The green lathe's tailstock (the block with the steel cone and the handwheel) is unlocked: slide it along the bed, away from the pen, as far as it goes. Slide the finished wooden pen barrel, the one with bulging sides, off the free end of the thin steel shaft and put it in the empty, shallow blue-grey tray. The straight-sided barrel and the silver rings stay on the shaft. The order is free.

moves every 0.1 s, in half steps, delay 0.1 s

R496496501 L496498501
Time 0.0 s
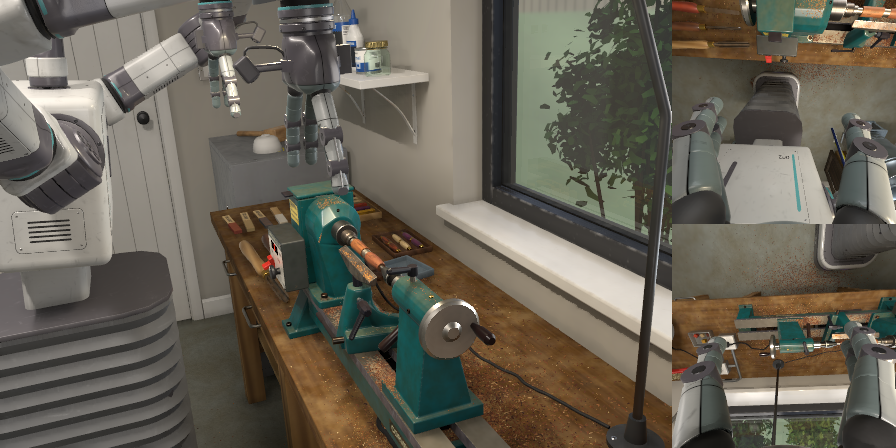C518 R493541428500600500468500595126t500425646i512574647m488574647e405499398 L448536539500600501532501405126t500575645i512426647m488426647e424509624

R498496502500498500500
R502498502500496500500
R505500505500494500500t500503501i500498501m500498501
R509500508500490500500t500506503i500495502m500495502
R515500509500484500500t500501500i500499500m500499500
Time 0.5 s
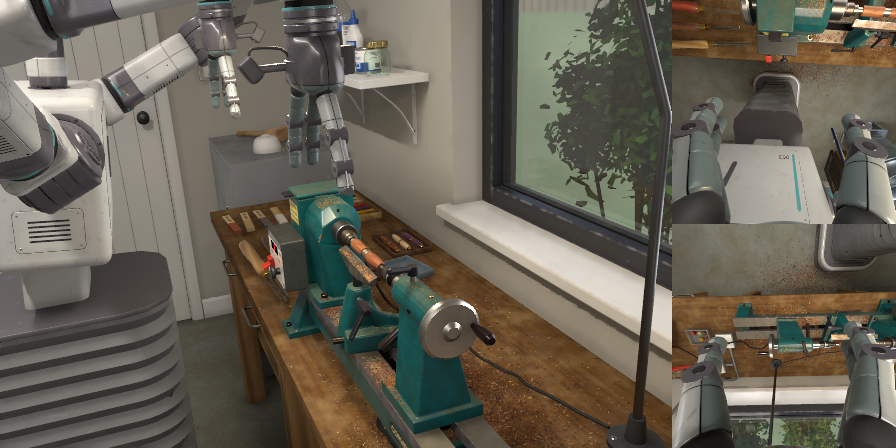C518 R494541428500600500464500593126t500427646i512573647m488573647e406499398 L447536539500600501532501405126t500575645i512426647m488426647e424509624

R520502512500478498500t500504501i500497501m500497501
R524504515500474498500t500499498i500501499m500501499
R528508515500468500500t500502501i500498501m500498501
R532510516500466500500t500510503i500492502m500492502
R533514517500464498500t500503499i500498499m500498499
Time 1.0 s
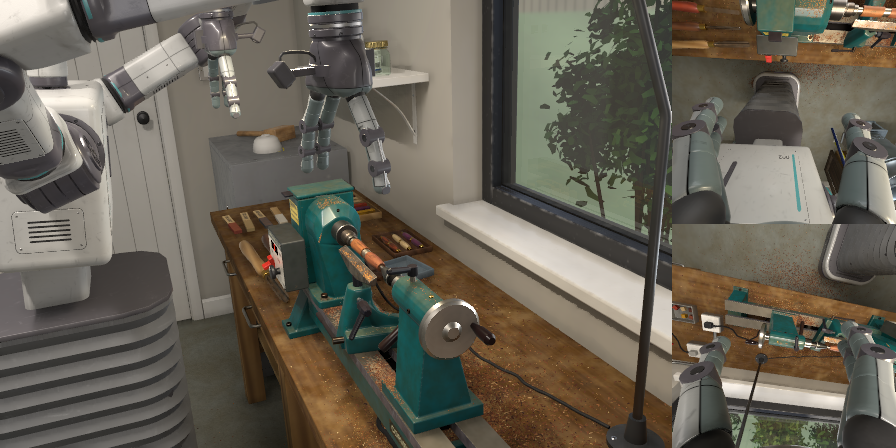C518 R501543431500600501443499582123t500430647i512570648m488570648e413500399 L447536539500600501532501405126t500575645i512426647m488426647e424509624

R532518514500464498500t500499498i500500498m500500498
R532520516500464500500t500497497i500501498m500501498
R532520516500464500500t500501499i500498499m500498499
R532522516500462498500t500504499i500496499m500496499
R528524513500464498500t500504500i500496500m500496500
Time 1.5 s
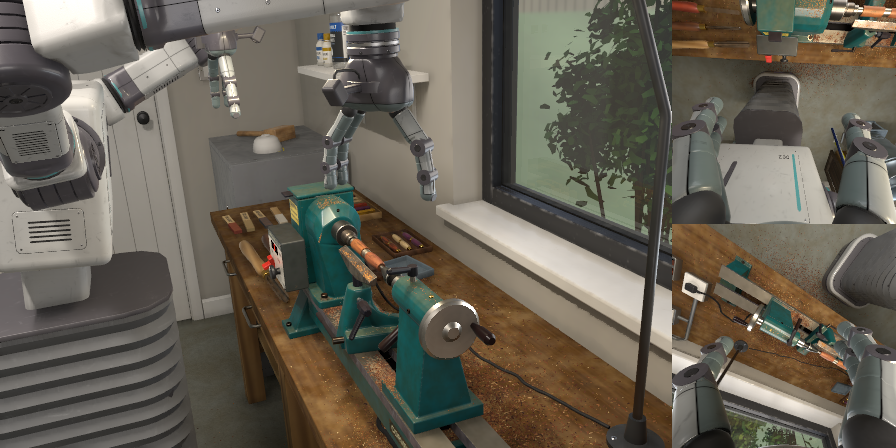C518 R511549436499600501418499558114t500434646i512565647m488565647e423501401 L447536539500600501532501405126t500575645i512426647m488426647e424509624

R526526515500464498500i500498500m500498500
R524526515500464498500t500510502i500493502m500493502
R522528514500464498500t500503500i500496500m500496500
R518530512498464498500t500501499i500497499m500497499
R516532511498464500500t500499499i500498499m500498499
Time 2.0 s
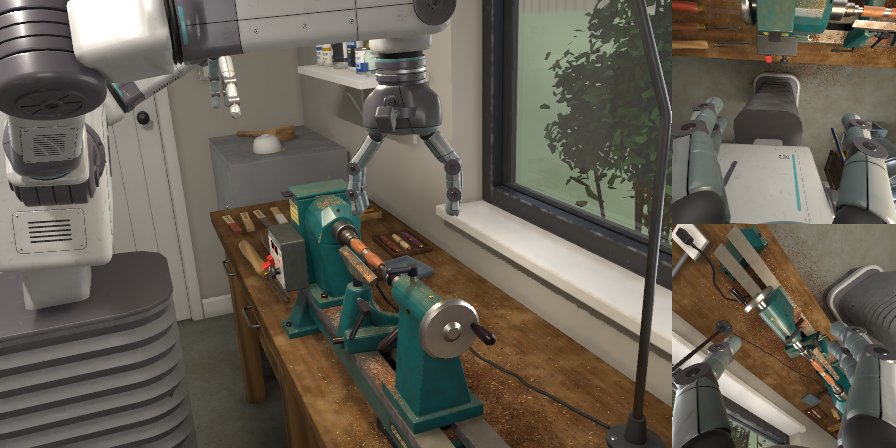C518 R519557439500600501404500527100t500441646i512558647m488558647e431503404 L447536539500600501532501405126t500575645i512426647m488426647e424509624

R514536511500464500500t500501500i500497500m500497500
R510536510502464498500t500503500i500497500m500497500
R509536506500464498500t500504500i500496500m500496500
R507534503500464500500t500504500i500496500m500496500
R505530505500468500500t500503500
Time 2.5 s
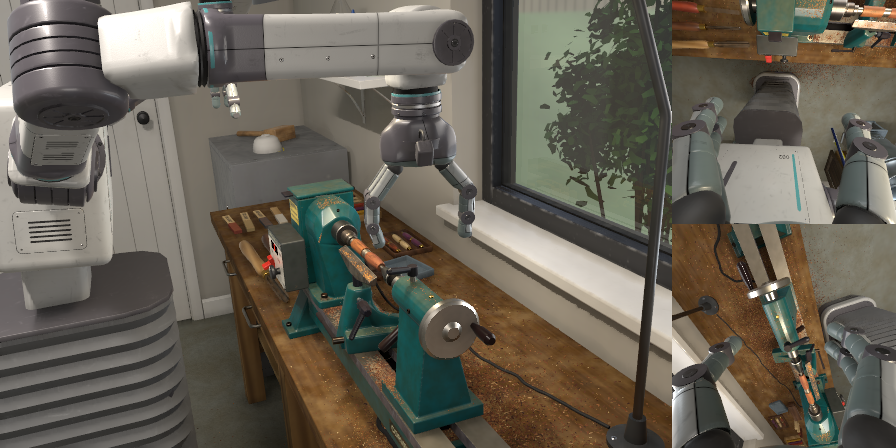C518 R523568441500600500400500492093t500444646i512554647m488554647e435506404 L447536539500600501532501405126t500575645i512426647m488426647e424509624

R501528504500472498500t500503500i500497500m500497500
R499522504500478498500t500503500
R498518502500482500500t500502500i500497500m500497500
R498512502500488500500t500508500i500492500m500492500
R498506502500492500500t500501500i500499500m500499500
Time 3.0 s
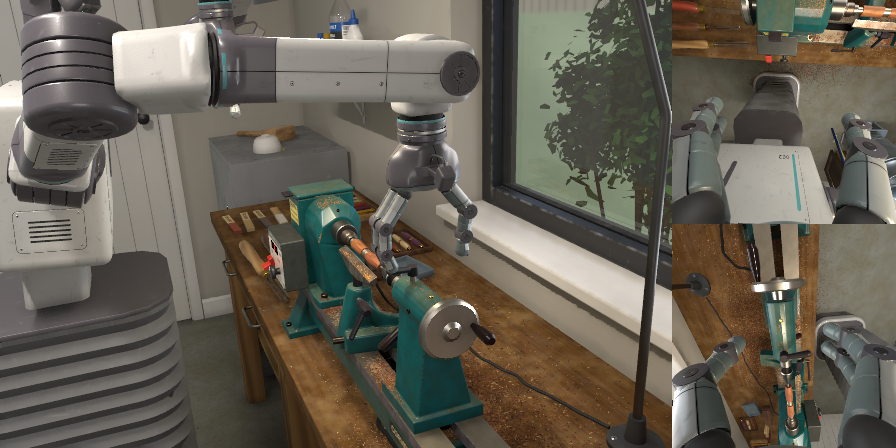C518 R524576442499600500405500470085t500448646i512550647m488550647e438509404 L447536539500600501532501405126t500575645i512426647m488426647e424509624

Ri500502500m500502500
hold
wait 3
R496494501
R494492501
hold
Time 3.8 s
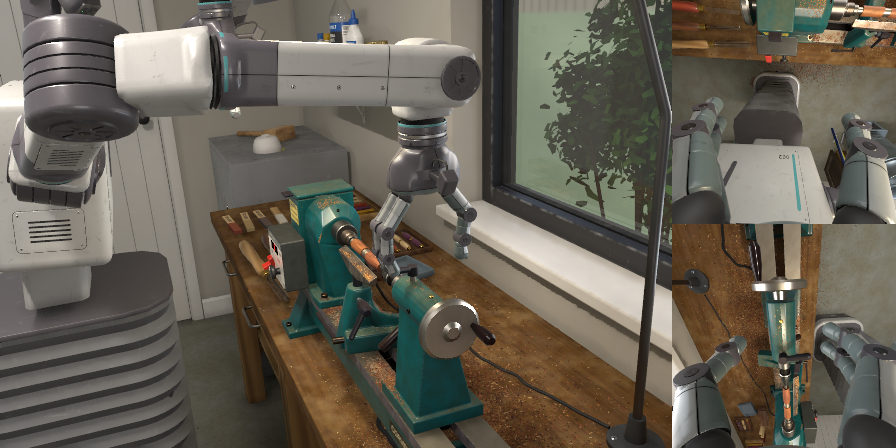C518 R524576442499600500405500468084t500449646i512550647m488550647e438510404 L447536539500600501532501405126t500575645i512426647m488426647e424509624

hold
hold
R498502502
R497506504t500501500i500499500m500499500
R497514504
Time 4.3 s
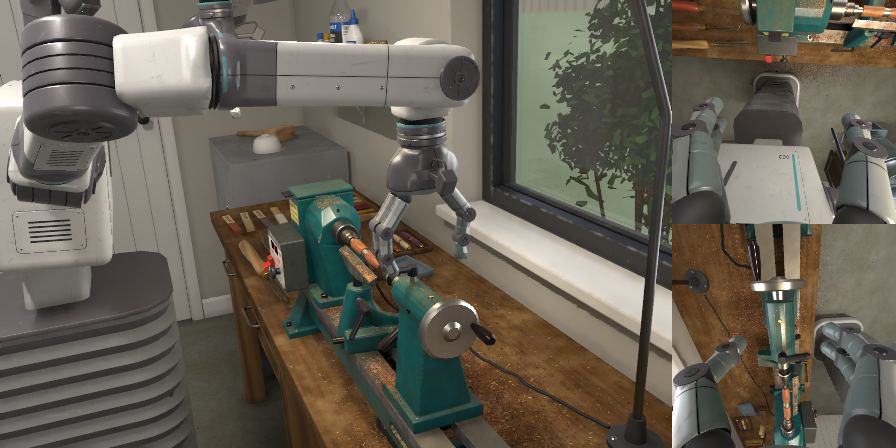C518 R524577442499600500405499468084t500449646i512550647m488550647e438510404 L447536539500600501532501405126t500575645i512426647m488426647e424509624

R497520504t500502500i500498500m500498500
R498530502t500504500i500497500m500497500
R498538502t500501500i500498500m500498500
R498542500t500502500i500498500m500498500
R498540500t500507500i500494500m500494500
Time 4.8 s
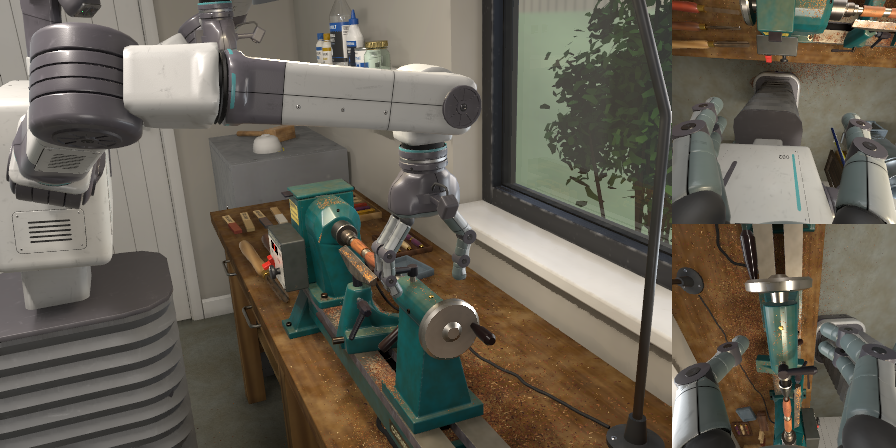C518 R524585442499600500405499468079t500451646i512548647m488548647e439511404 L447536539500600501532501405126t500575645i512426647m488426647e424509624

R496542499t500502500i500498500m500498500
R496540499t500504500i500496500m500496500
R498532500t500498500i500501500m500501500
R498524500t500501500i500497500m500497500
R498514502t500499500i500501500m500501500
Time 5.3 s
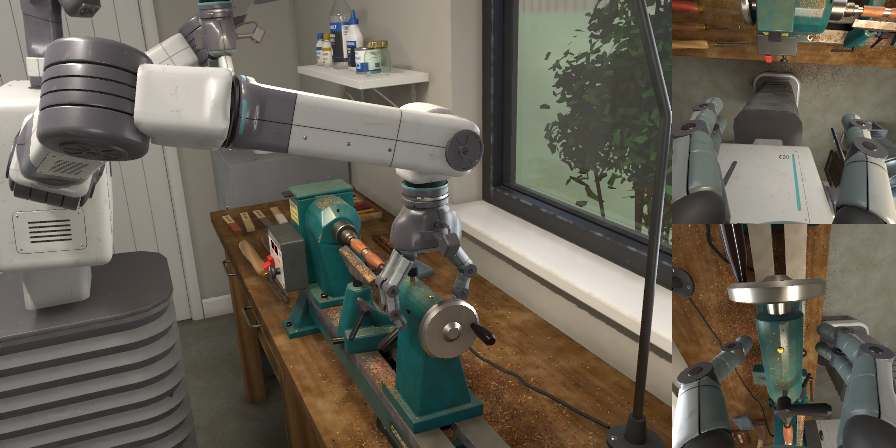C518 R525596442499600500405499468072t500455646i512544647m488544647e441515404 L447536539500600501532501405126t500575645i512426647m488426647e424509624

R497508504
hold
hold
Rt500502500i500497500m500497500
Rt500508500i500491500m500491500
Rt500511500i500488500m500488500
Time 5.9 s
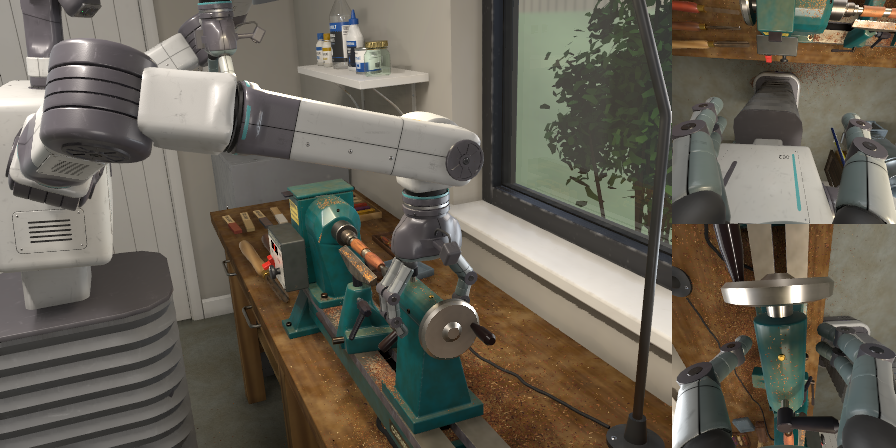C518 R525598442499600500405500468072t500455646i512544647m488544647e442515404 L447536539500600501532501405126t500575645i512426647m488426647e424509624

R498496502t500512500i500488500m500488500
Rt500512500i500488500m500488500
Rt500504499i500497500m500497500
Rt500512497i500490498m500490498
Rt500520493i500485496m500485496
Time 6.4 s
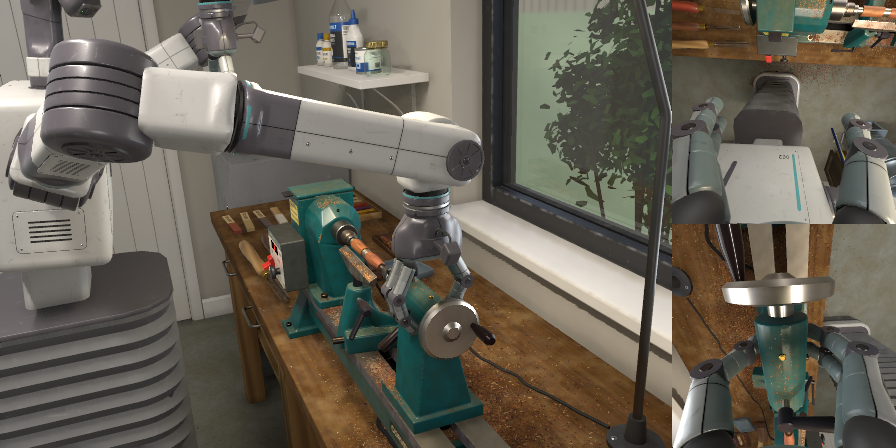C518 R525598442499600500405500468041t500470646i512528647m488528647e442515404 L448536539500600501532501405126t500575645i512426647m488426647e424509624

Rt500524492i500483495m500482495
Rt500522492m500485495
Rt500522493m500484496
Rt500520493i500486496m500486496
Rt500519494
Ri500487497m500487497
Rt500518495
Rt500521493i500485496m500485496
R496494499t500526490i500481494m500481494
R496494497t500527490
R497492495i500481494m500481494
R500492492
R501494486
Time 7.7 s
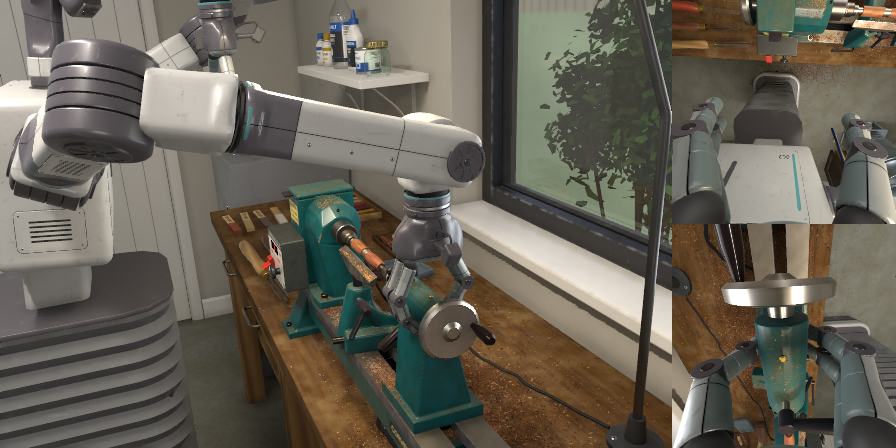C518 R525599442499600500405499468035t500472645i512525646m488525646e442515404 L448536539500600501532501405126t500575645i512426647m488426647e424509624

R504494480
R504494478
R504494476 L498498502
R505494474
R505494474e501512496
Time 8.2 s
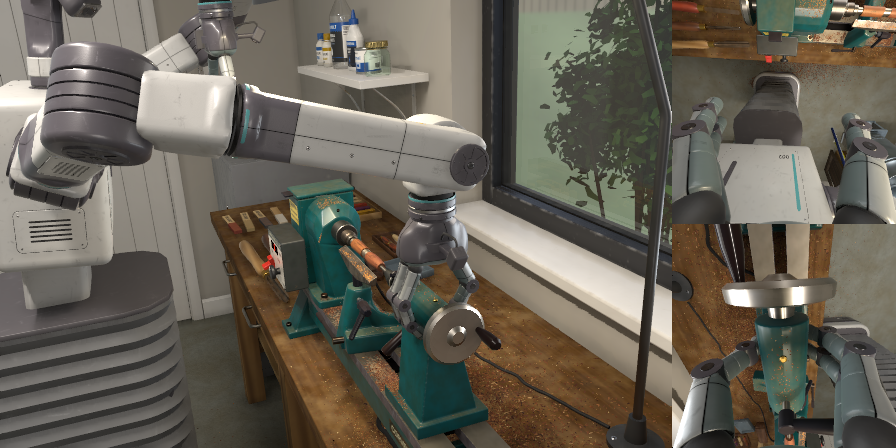C518 R526599439499600501405499468035t500473645i512525646m488525646e442516404 L448536539500600501532501405126t500575645i512426647m488426647e424509624

R505496472
R506496471 L496496499
R506496469
R506496469
R506496469
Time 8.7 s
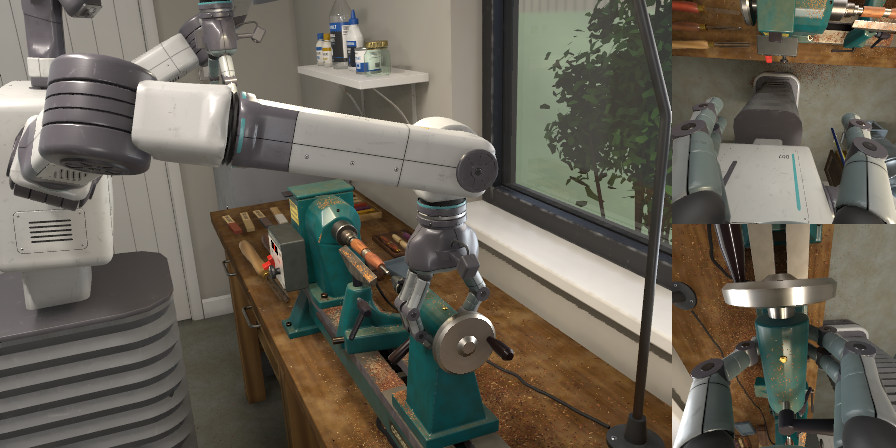C518 R529599432499600501405499468035t500473645i512525646m488525646e441518402 L448536539500600501532501405126t500575645i512426647m488426647e424509624

R506496467
R506496469
R506496469
R506496471
R506494471
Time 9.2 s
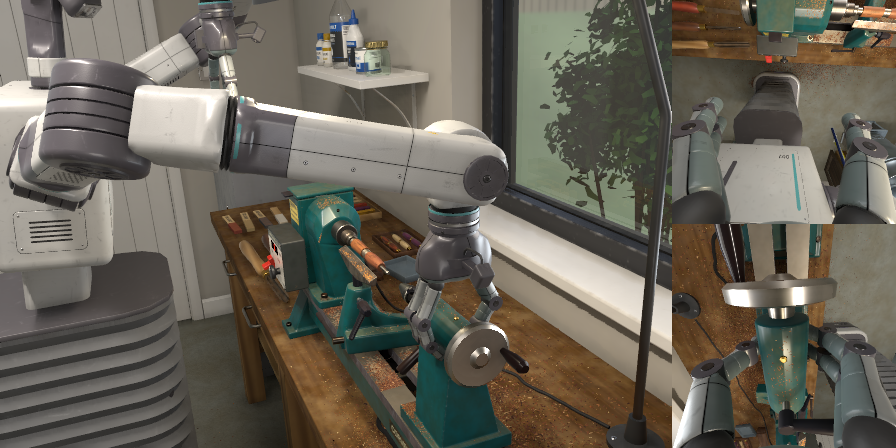C518 R531599425499600501405499468035t500473645i512525646m488525646e441519402 L448536539500600501532501405126t500575645i512426647m488426647e424509624

R506494471
R506494469
R506494471
R506494471
R505494474
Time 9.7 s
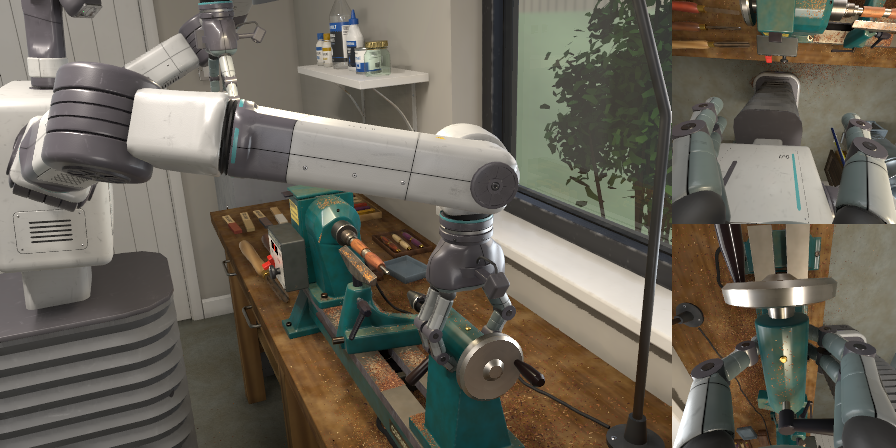C518 R533599419499600501405499468035t500473645i512525646m488525646e442520402 L448536539500600501532501405126t500575645i512426647m488426647e424509624

R503494474
R502494478
R502494480
R501494484
R498494487
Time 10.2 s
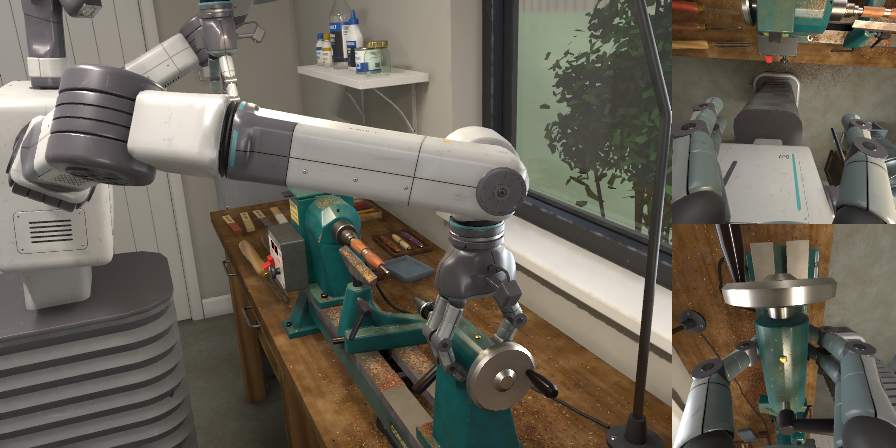C518 R535599414499600501405499468035t500473645i512525646m488525646e443521402 L448536539500600501532501405126t500575645i512426647m488426647e424509624

R498494489
hold
hold
hold
R497494493
R498494489
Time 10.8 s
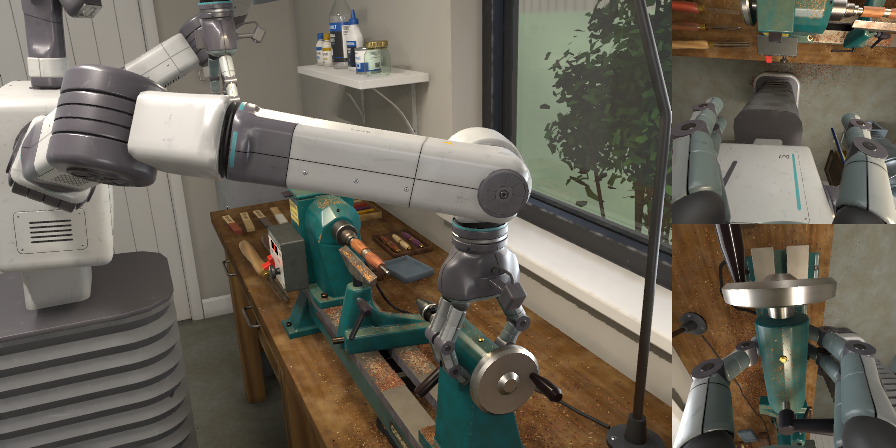C518 R535599412499600500405499468035t500473645i512525646m488525646e443521403 L448536539500600501532501405126t500575645i512426647m488426647e424509624

R501494484
R503494482
R504494480
R503494482
R501494484
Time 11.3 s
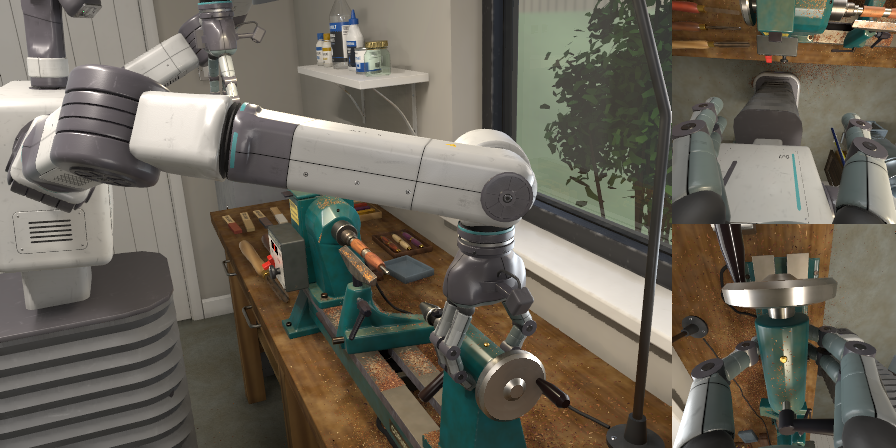C518 R537599409499600501405499468035t500473645i512525646m488525646e444521403 L448536539500600501532501405126t500575645i512426647m488426647e424509624

R498492487
hold
hold
R497494495
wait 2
R497494493
R498494491
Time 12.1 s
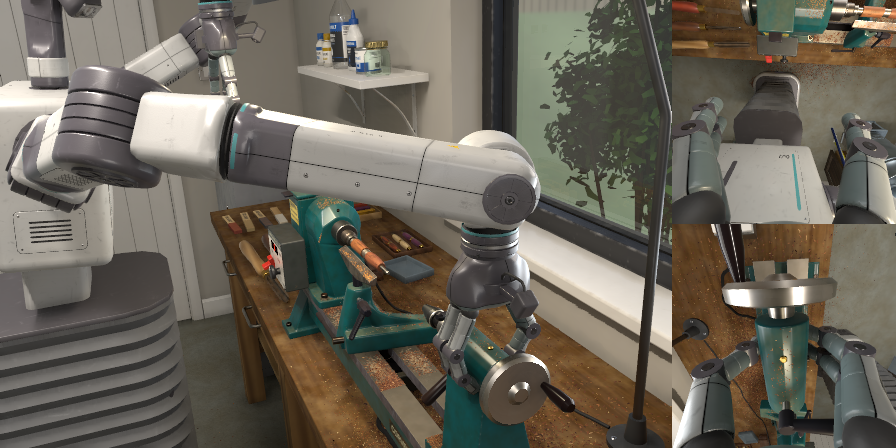C518 R537599408499600500405499468035t500473645i512525646m488525646e444521403 L448536539500600501532501405126t500575645i512426647m488426647e424509624

R499494485
R501494482
R502494478
R500492480
R499492484
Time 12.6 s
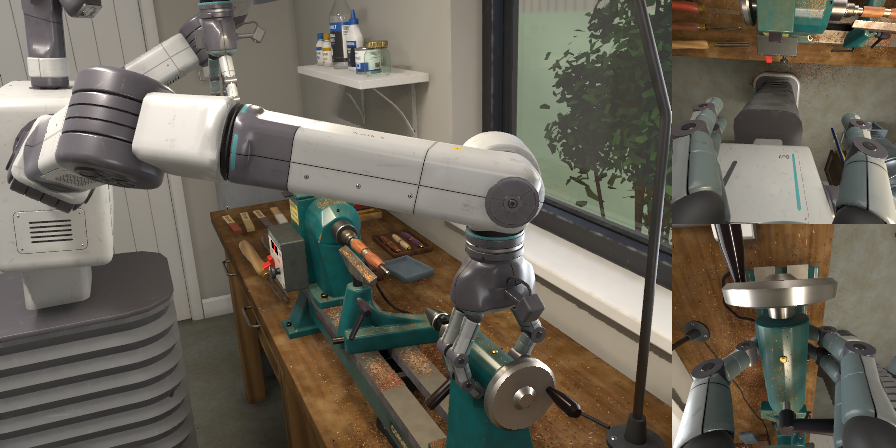C518 R538599405499600501405499468035t500473645i512525646m488525646e445522404 L448536539500600501532501405126t500575645i512426647m488426647e424509624

R498492487
hold
hold
hold
R497492493
R498494489
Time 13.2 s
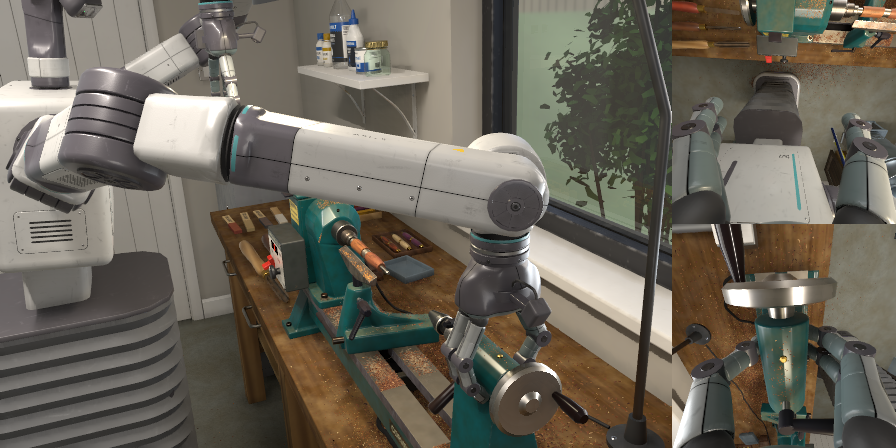C518 R539599403499600501405499468035t500473645i512525646m488525646e445522404 L448536539500600501532501405126t500575645i512426647m488426647e424509624

R499492484
R502492480
R502492478
R503492474
R503490474
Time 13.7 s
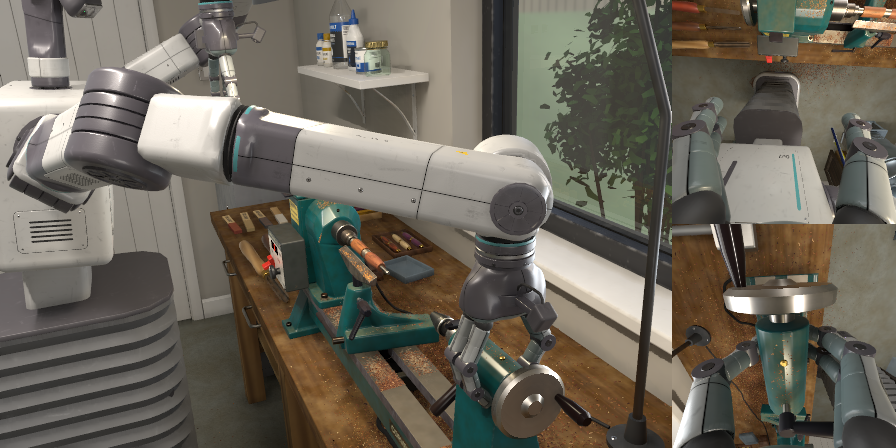C518 R539599401498600501405499467034t500473645i512525646m488525646e446523405 L448536539500600501532501405126t500575645i512426647m488426647e424509624

R503490476
L496498499
hold
hold
R498490491t500514496i500490498m500490498
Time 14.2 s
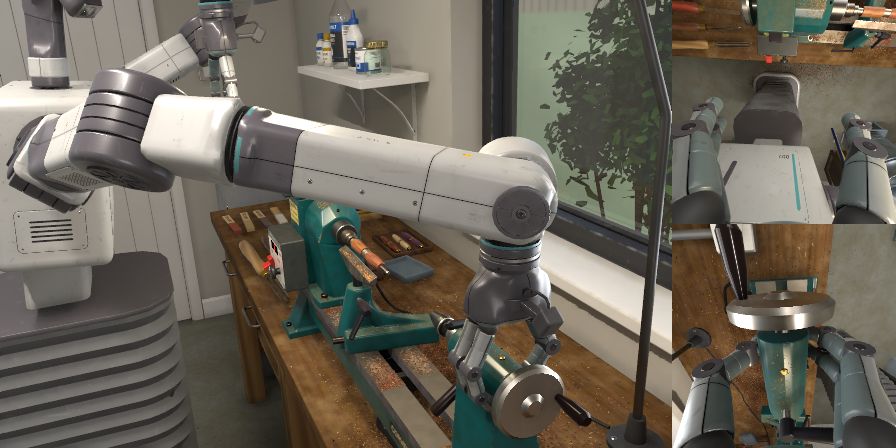C518 R540599399498600501406499467034t500473645i512525646m488525646e447523405 L448536539500600501532501405126t500575645i512426647m488426647e424509624

R497490493t500501500i500499500m500499500
R496492497t500499500i500501500m500501500
R495492503t500501500
Rt500501500
R495494505t500501499i500501500m500501500 L497496504
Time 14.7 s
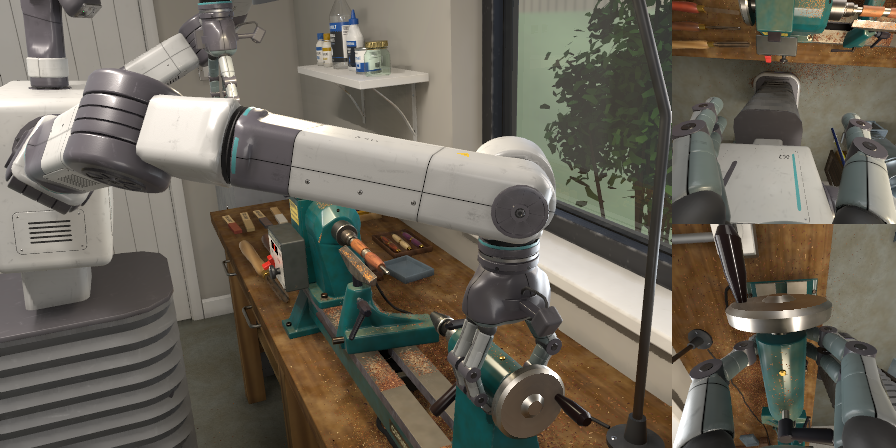C518 R540599399499600500405499468039t500470646i512526646m488526646e447523405 L448536538500600501532501405126t500575645i512426647m488426647e424509624

R497494506t500495499i500507500m500508500 L497496506
Rt500487499i500513500m500513500 L495498503
Rt500483499i500516500m500516500
R494496499t500489500
Rt500496500
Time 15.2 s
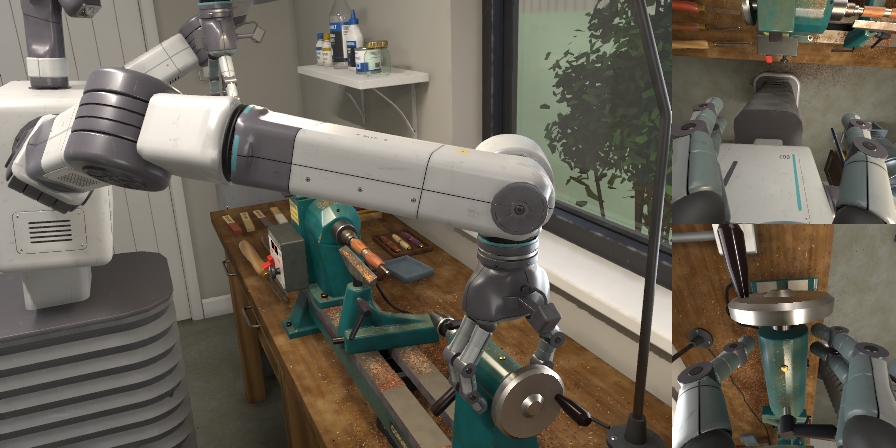C518 R540598399499600500405499468067t500456645i512540647m488540647e447522405 L447536539500600501532501405126t500575645i512426647m488426647e424509625

hold
hold
hold
R496490501
R496484501
R496478501
